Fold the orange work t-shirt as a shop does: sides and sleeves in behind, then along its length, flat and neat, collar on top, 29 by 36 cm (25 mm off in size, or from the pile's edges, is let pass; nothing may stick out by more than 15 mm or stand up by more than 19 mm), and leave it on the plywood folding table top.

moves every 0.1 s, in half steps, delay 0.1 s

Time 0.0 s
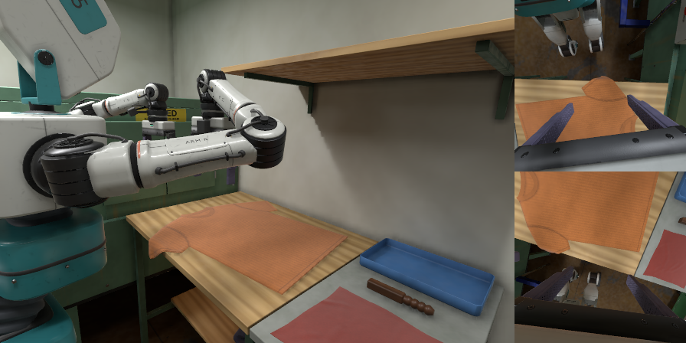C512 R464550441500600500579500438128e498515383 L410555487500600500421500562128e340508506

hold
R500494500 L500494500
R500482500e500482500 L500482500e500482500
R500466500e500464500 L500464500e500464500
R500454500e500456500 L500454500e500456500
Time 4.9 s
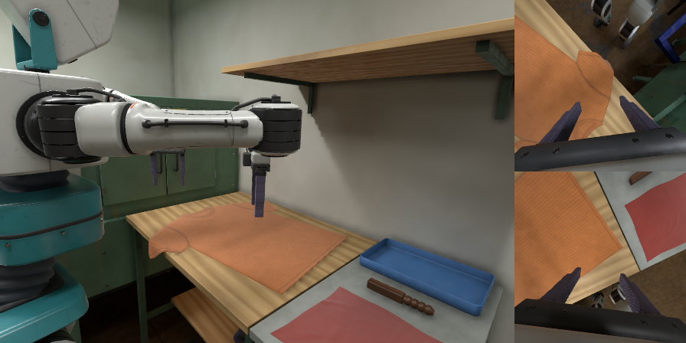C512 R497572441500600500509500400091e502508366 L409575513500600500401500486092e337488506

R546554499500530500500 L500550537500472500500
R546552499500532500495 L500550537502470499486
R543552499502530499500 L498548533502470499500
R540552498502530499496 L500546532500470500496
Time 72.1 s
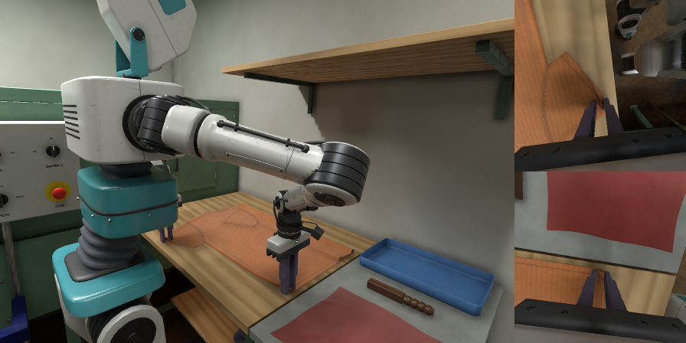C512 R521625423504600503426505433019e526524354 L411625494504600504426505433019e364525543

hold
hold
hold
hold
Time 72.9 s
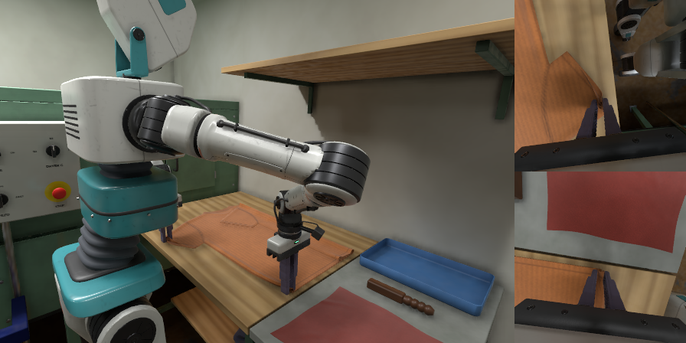C512 R521625423504600503426505433016e526524354 L411625494504600503426505433014e364525543

hold
hold
hold
hold
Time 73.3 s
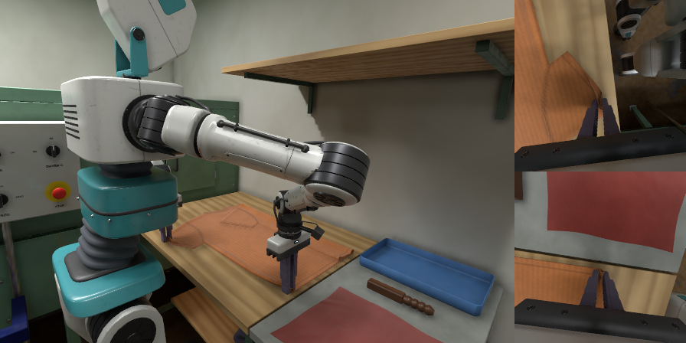C512 R521625423504600503426505433012e526524354 L411625494503600503426504433011e364525543

hold
R495506496498500501497 L497506499498500501497
hold
R497508495499500503497
hold
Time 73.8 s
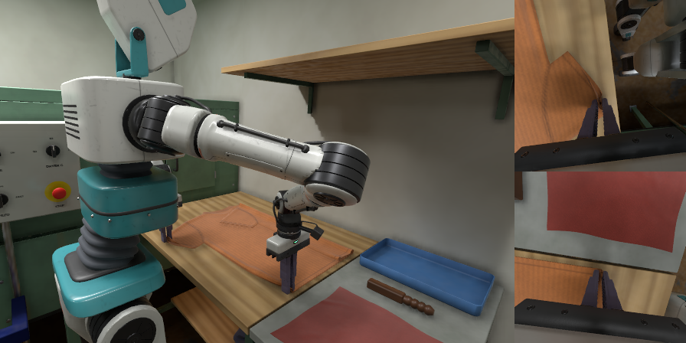C512 R521625423505600503426505433009e526524354 L411625494503600503426504433011e364525543

L496506498499500503497
R498508497
hold
hold
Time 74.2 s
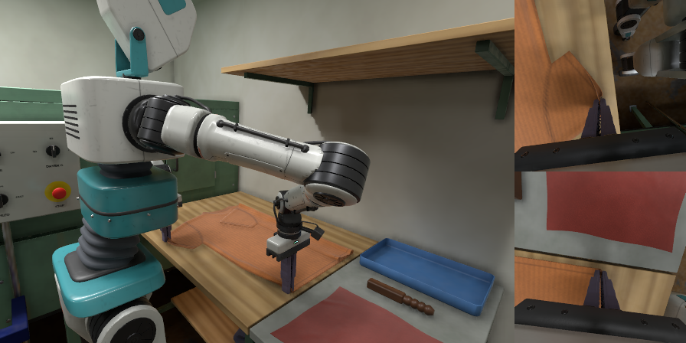C512 R520625423504600504426505433005e526524354 L411625494503600503426504433003e364525543

hold
L497508499500500500490
hold
L497506499499500503500
hold
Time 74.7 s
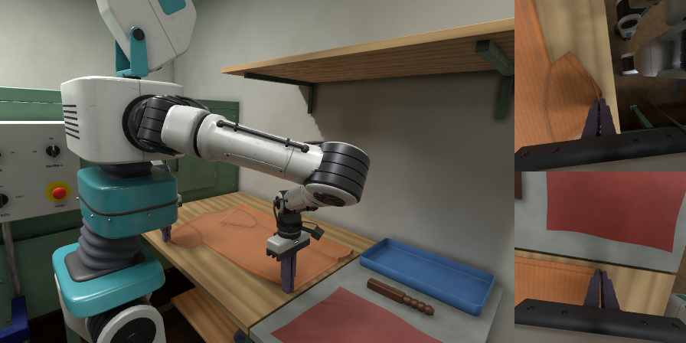C512 R520625423504600503426505433005e526524354 L411625494504600503426505433003e364525543

hold
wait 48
R498502497 L498498501
R501496497497500502500 L499488503497500502500
R503490501498500504500 L505478504497500502500
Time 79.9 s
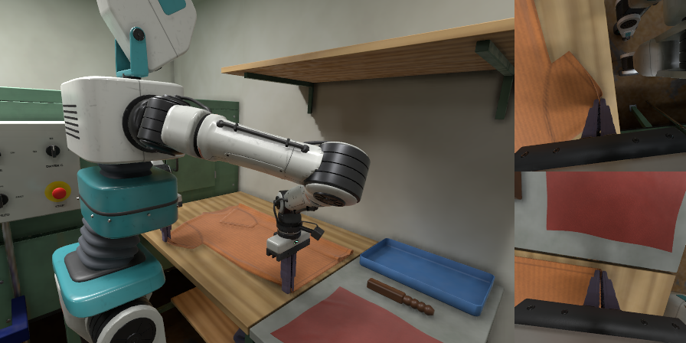C512 R520625423504600503426505433005e526524354 L411625494503600503426504433003e364525543

R504484502 L506470503498500504500
R504482502497500502500 L508468507
R505482504497500502500 L510468510499500503500
R506482506 L510470510
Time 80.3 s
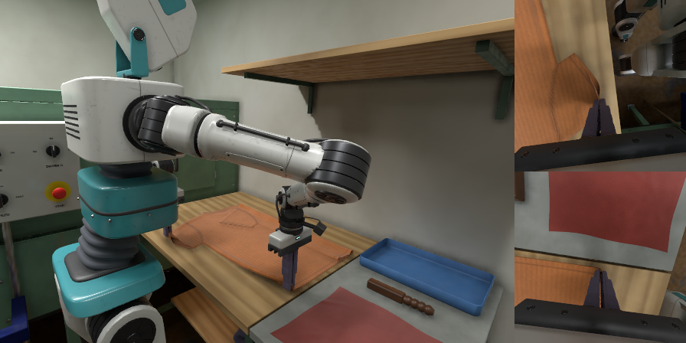C512 R521622423502600501426502433004e527523354 L412619495501600501426502433003e363521544

R507484505499500503500 L512472509498500501500
R506488506 L509476508
R505490504498500501500 L508482507499500503500
L505492504
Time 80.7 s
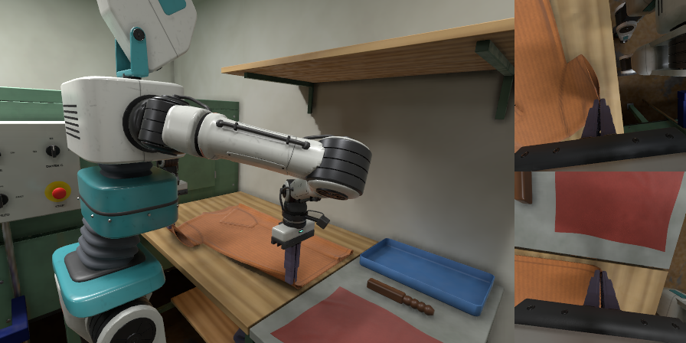C512 R522618424500600500426500433004e527522355 L415612498500600500426500433003e362517544

hold
L500500500
R501500502
hold
B499500500
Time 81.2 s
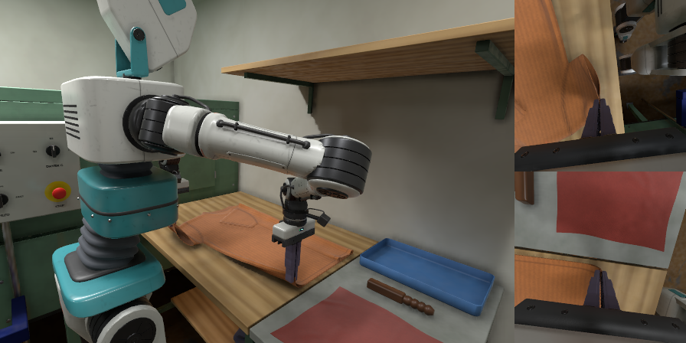C512 R523618424500600500426500433004e527521355 L415611498499600500425500433003e363517544

B491500500
B477500500
B462500500
B453500500
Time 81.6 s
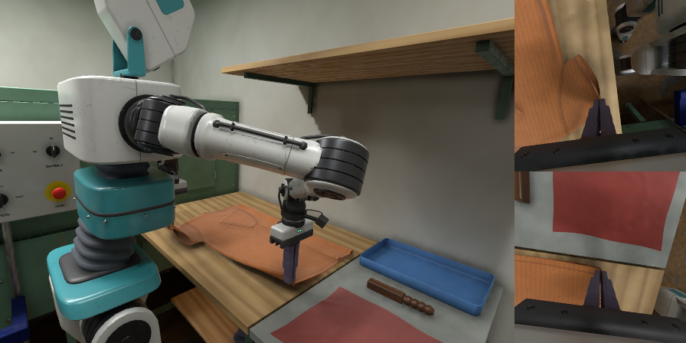C512 R521618423500600499426499433004e524522352 L414611497499600500425499433003e359517541

B451500500
B458500500
R500502500 B471500500
L501502502498500501500 B487500500
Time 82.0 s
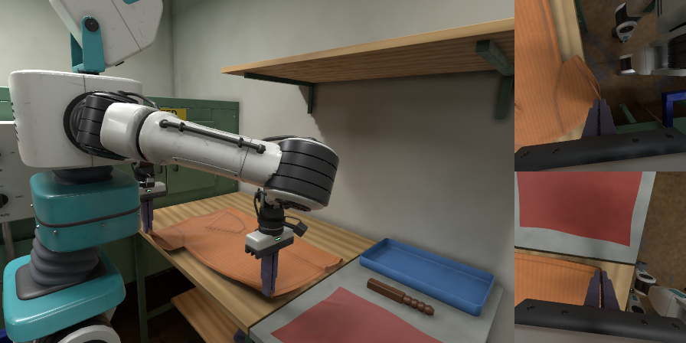C512 R504617408500600500426500433004e509521339 L396611481500600500425500433003e344517527

hold
hold
hold
hold
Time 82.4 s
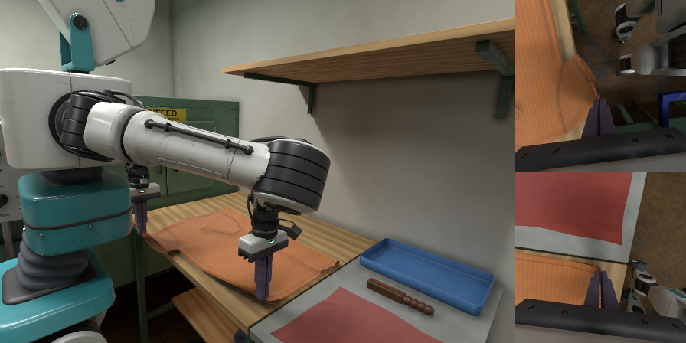C512 R502618406500600500426500433004e506522336 L394611479499600500426499433003e341517525

hold
hold
hold
hold
R501496502 L504488502
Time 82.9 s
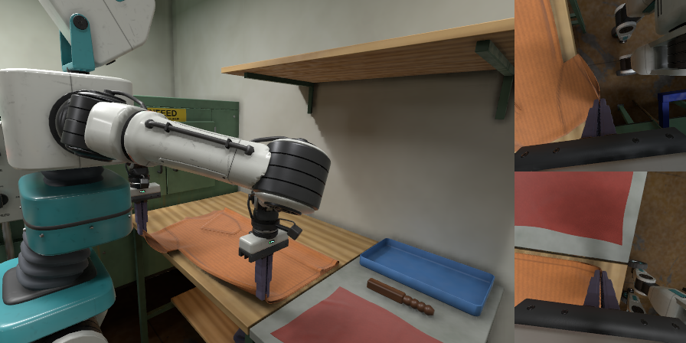C512 R502618406500600500426500433004e506522336 L394611479499600500425499433003e342517525

R503494501 L507476505502500499500
R504492502 L509470508
R504490502 L511468512
R505490504 L515466514
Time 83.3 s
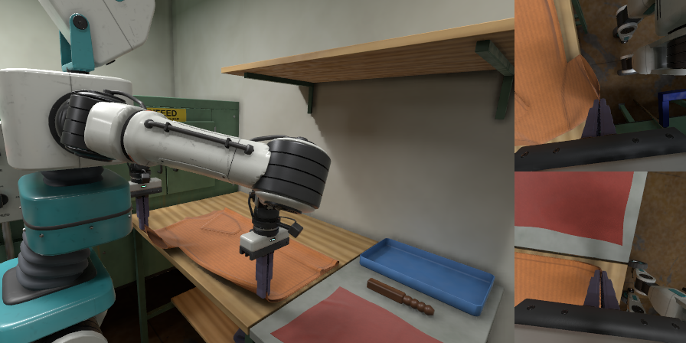C512 R502617406500600500426500433004e506521336 L396607480500600501426501433003e341515525

R505490504 L519462517
R506488506 L522460519500500500500
R508488507 L526460522
R508488507 L530460524
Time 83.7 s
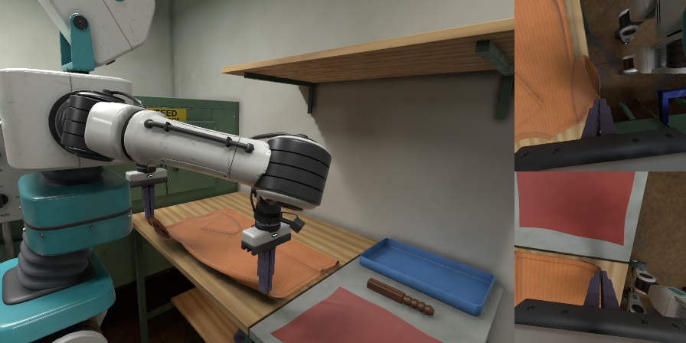C512 R503614407500600500426500433004e506520337 L400597485500600501426501433003e340511525

R507488508 L535460529502500499500
R509490508 L538462534
R510490510 L541464536e517476502
R510490510 L545468539501500497500e521478500
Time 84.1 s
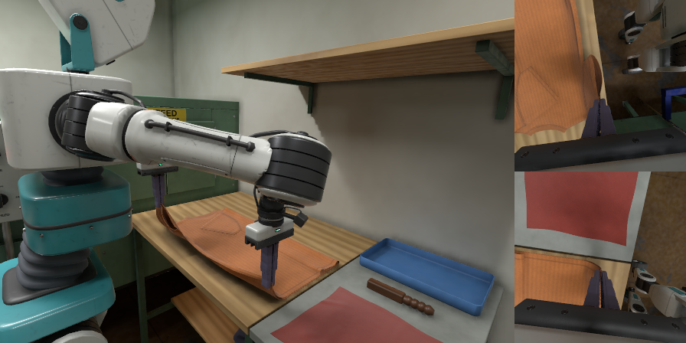C512 R505611409500600500426500433004e507520338 L408588492501600501426501433003e342507526

R513492511 L548472540
R513494511 L550478543
R513494511 L552482547502500499500
R513496511 L554488547
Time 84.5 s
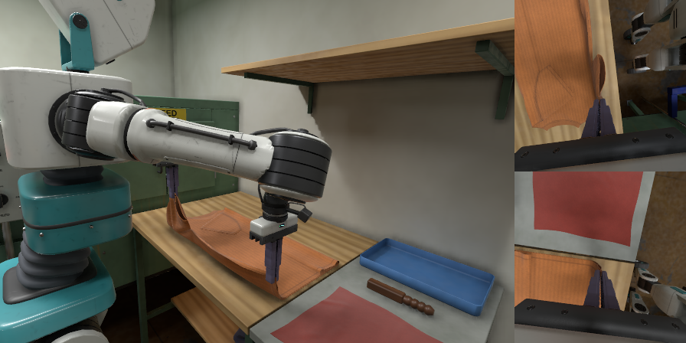C512 R508609411500600500426500433004e507519340 L419583501502600501426502433003e347503526

R514496513 L556494546
R514498513 L554500547
R513500511 L554504547502500496500e537498497
R513500511 L553508546e541496495
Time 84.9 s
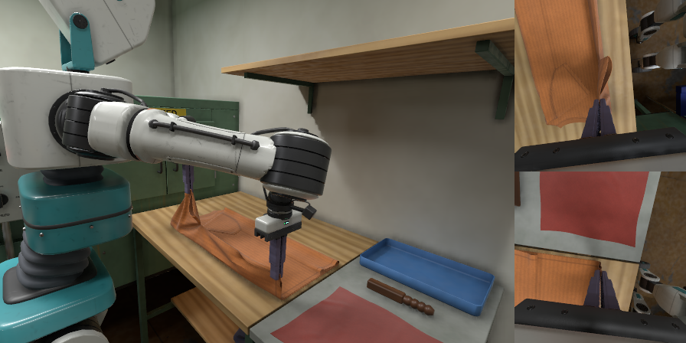C512 R511609414500600500426500433004e508519342 L431582512502600502426503433003e356503526

R513500511 L553512546e541506495
R513504511 L551520545e543512494
R513506511 L547526542
R513506511 L545528539503500498500
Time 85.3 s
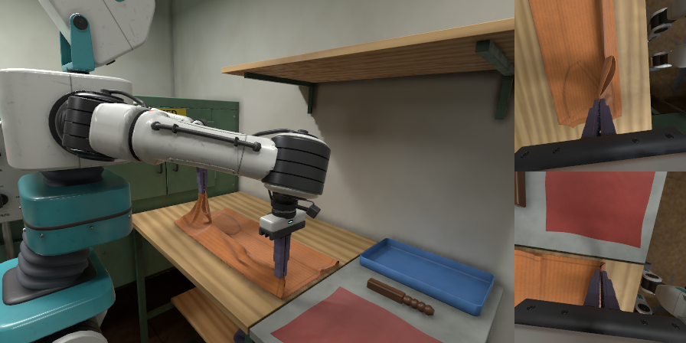C512 R514609417500600500426500433004e509520345 L443585522503600502426504433003e366504525

R510506510 L541532536
R509508508 L538536534
R509508508 L536536530501500497500
R509508508 L531538526
